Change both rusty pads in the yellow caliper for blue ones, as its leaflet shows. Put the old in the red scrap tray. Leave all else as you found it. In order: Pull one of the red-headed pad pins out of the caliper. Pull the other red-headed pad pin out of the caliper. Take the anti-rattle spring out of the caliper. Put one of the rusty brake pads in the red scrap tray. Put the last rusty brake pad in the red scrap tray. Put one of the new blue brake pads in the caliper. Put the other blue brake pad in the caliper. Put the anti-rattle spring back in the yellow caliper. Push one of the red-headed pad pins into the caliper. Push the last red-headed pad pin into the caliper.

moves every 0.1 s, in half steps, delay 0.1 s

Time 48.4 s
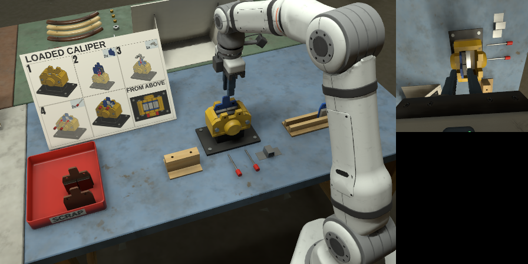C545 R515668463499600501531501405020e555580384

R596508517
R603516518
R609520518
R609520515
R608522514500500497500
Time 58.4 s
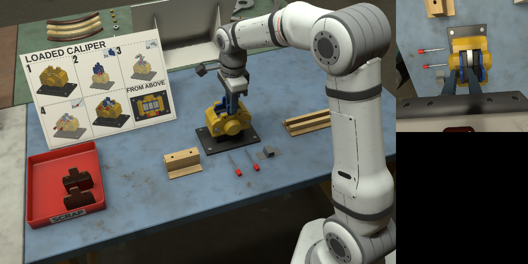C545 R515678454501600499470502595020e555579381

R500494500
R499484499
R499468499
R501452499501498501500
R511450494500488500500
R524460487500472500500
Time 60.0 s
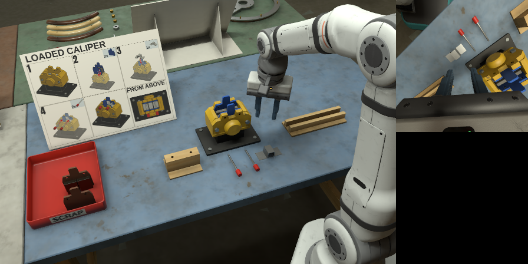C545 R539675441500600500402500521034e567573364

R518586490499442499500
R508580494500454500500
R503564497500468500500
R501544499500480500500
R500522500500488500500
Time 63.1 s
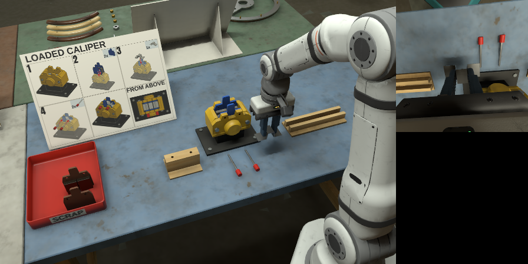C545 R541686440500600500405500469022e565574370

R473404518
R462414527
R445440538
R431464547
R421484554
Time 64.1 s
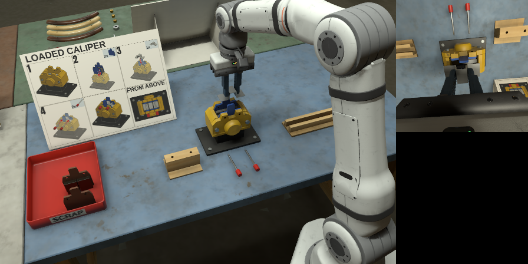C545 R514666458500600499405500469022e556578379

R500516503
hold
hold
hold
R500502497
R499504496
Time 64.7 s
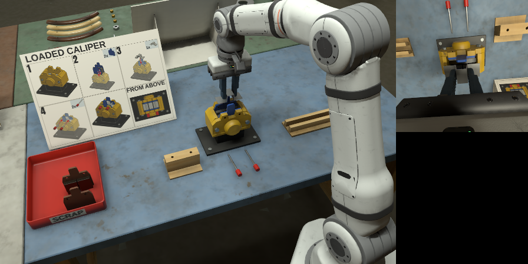C545 R513669458500600500405500469022e555579381

R499510496
R500516497
R500526500
R500534500
R500540500
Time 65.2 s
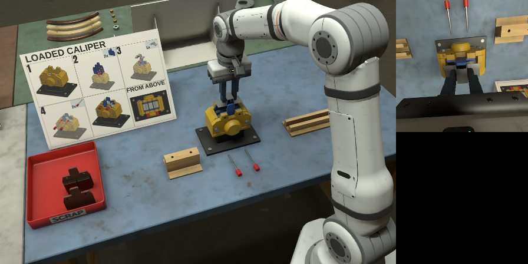C545 R513672458500600500405500469022e554579382

R500540500
R500534500
R500524500
R500510500
hold
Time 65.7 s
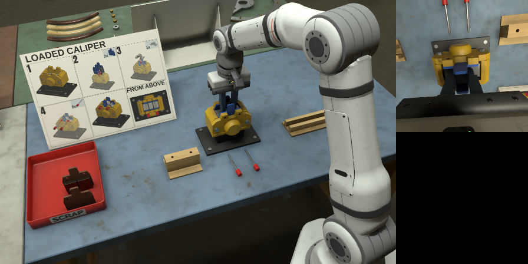C545 R513681458500600499405500469022e553581385

R500500500
hold
R500500500500500500512
hold
hold
hold
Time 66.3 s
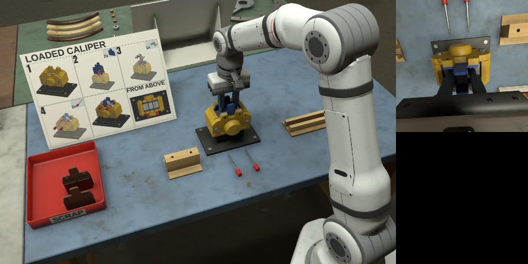C545 R513682458500600500405500469034e553581385

hold
R500488500
R500474500
R500452500
R501440496
R504446476
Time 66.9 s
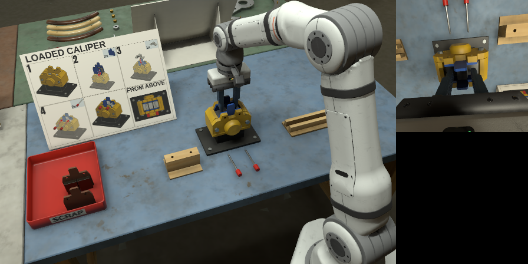C545 R513677458500600500405500469034e553580383

R507464453499500499492
R510486425
R511502407496500499500
R514512398
R515520397494500500500
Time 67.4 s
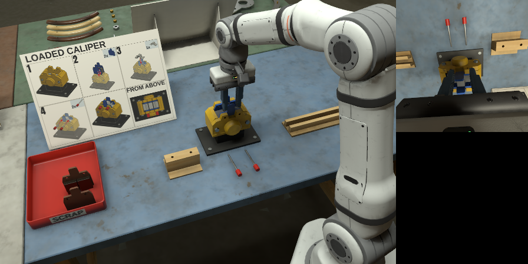C545 R515669444501600499405500469026e559575371

R514534401494500500500
R512548408496500499500
R511568429496500499500
R507586453
R503592480
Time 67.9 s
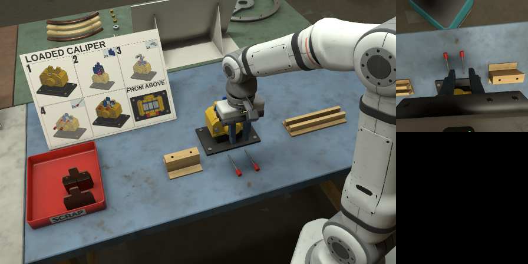C545 R518680420501600496405500469026e564572359

R500584494
R501562501
R501538501500500500500
R500516500
R500504500
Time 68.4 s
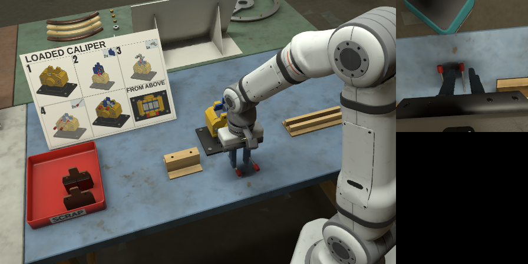C545 R519698418502600495405500469026e558574368

hold
hold
R500508500
R501520499
R501538499500498500500
R503548497500496500500
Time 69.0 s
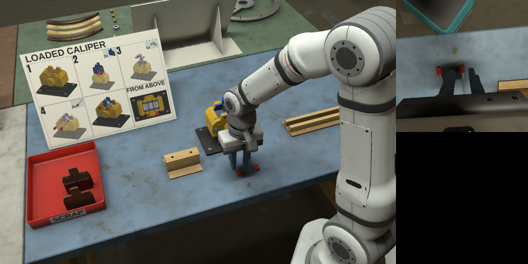C545 R519701418501600495405500469026e557575369

R503544497
R501528499500498500500
R500512500
R500504500
hold
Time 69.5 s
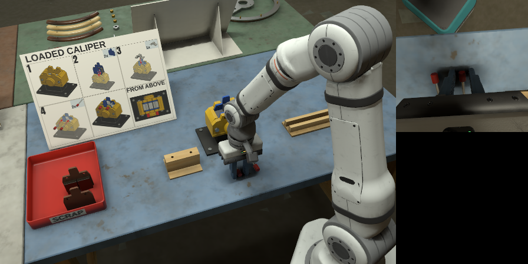C545 R519709418502600495406500467026e552577375

R500500500500500500474
hold
hold
hold
hold
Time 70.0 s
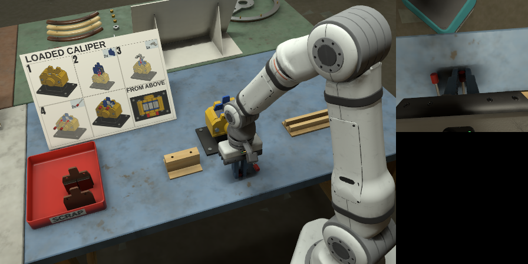C545 R519709418502600495406500467013e552577375

hold
R500488500
R500474500
R501450501
R500428503
R500410506504502501500
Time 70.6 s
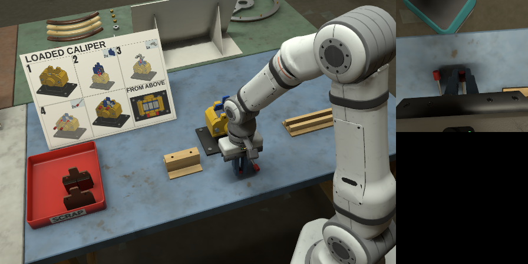C545 R519704418502600495406500467012e555576372

R500404508507504501500
R497416520507502501500
R492438531506502500500
R489468534
R489488528
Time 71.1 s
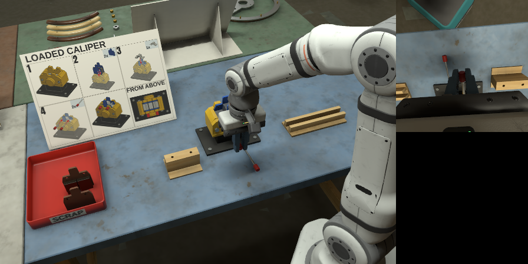C545 R519683422500600500405500469012e564572360

R494500517
hold
R500500500501500501500
hold
hold
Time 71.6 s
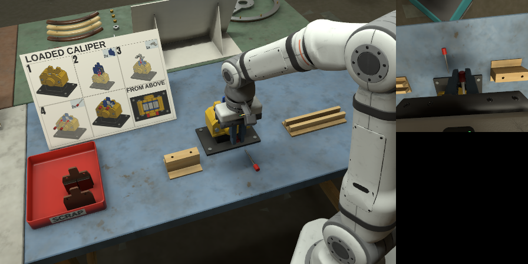C545 R517682425500600500405500469012e562573362

R500498503
R500498506
R499498507
R499498507
R497498511
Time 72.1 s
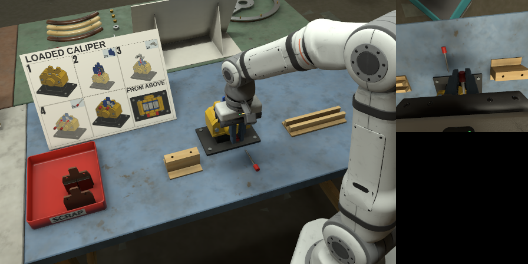C545 R517682426500600500405500469012e562573362

R497500520
R492502531
R486500542
R482500552
R482500558
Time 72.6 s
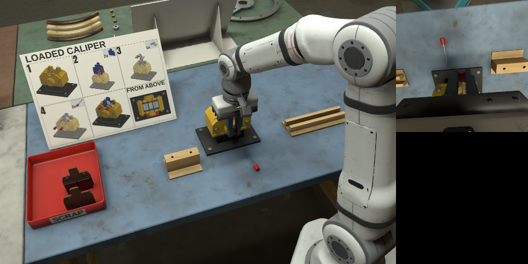C545 R515682434500600500405500469012e560574367

R483500554
R486498548
R487500541
R490500533
hold
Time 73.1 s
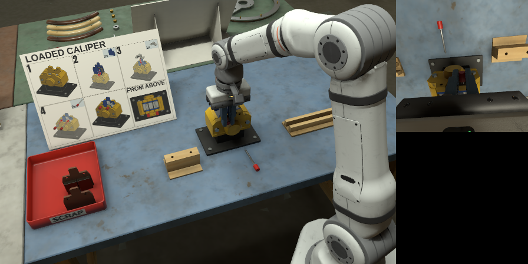C545 R512682444501600499405500469012e555577376

R499500507
R501500499
R503500497
hold
hold
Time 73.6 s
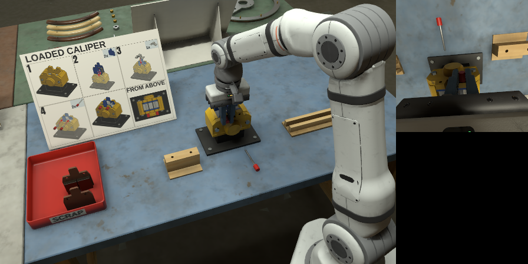C545 R511682445500600500405500469012e555577376

R501498496500500500514
hold
hold
hold
hold
hold
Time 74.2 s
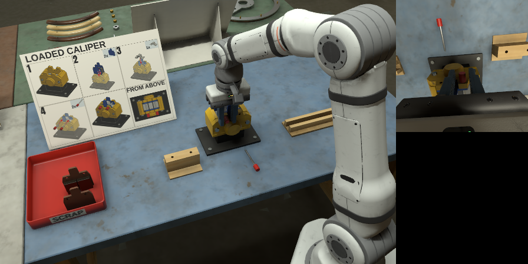C545 R511682444500600500405500469026e555577376

R503500494
R507500484
R513498467
R521496445
R529502425
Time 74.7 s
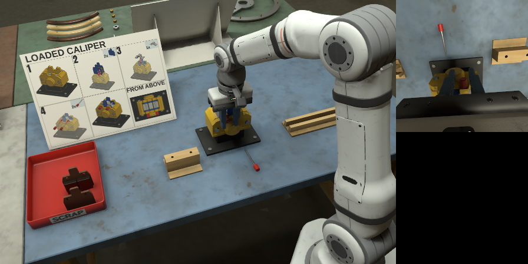C545 R513682440500600500405500469026e556576373

R538512414497500500500
R546526422
R554544443496500499500
R554558469494500497500
R549564490492500497500
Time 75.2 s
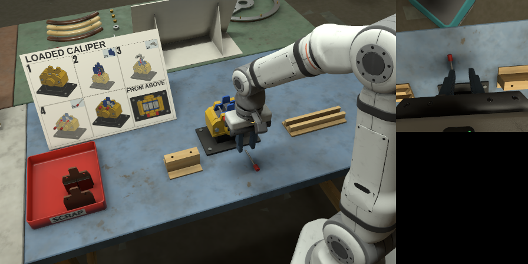C545 R525688422500600498405500469026e564572361

R540554500
R528538503496500499500
R516520501
hold
hold
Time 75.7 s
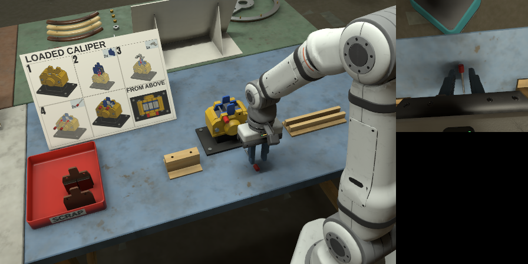C545 R532699422501600494405500469026e562574368

hold
R500510500
R503520500
R503538500500498500500
R503546500
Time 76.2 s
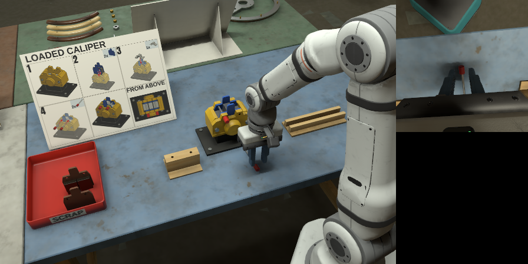C545 R533701422502600494405500469026e561574369

R503544500500498500500
R501530499500498500500
R501514499
hold
R500500500
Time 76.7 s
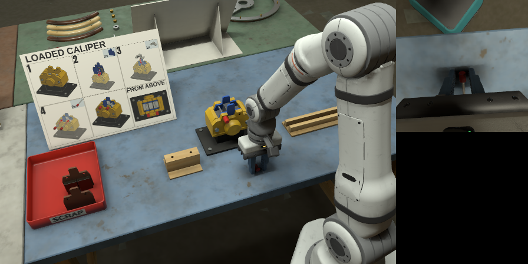C545 R533710422502600494405500467026e558576376

R500500500500500500474
hold
hold
hold
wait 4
R499488499
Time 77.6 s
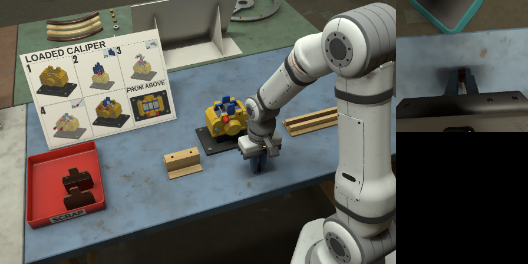C545 R533710422502600494405500467012e558576376

R497474500
R496450501
R496430504503500500500
R493410504504502501500
R490404507507502501500
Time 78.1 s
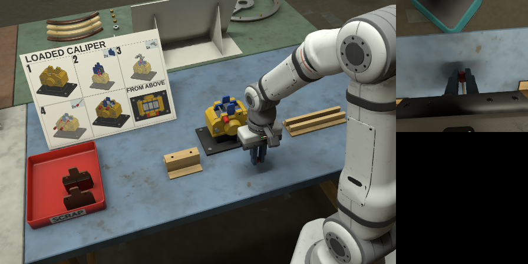C545 R532698422502600496405500467012e561574369

R487418518507502501500
R486442528504502501500
R486468531
R490488527
R494498517
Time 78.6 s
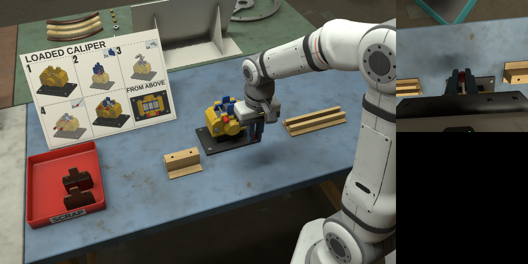C545 R529682428500600499405500469012e566572360

hold
hold
hold
R499498501
R497496506
R497496514
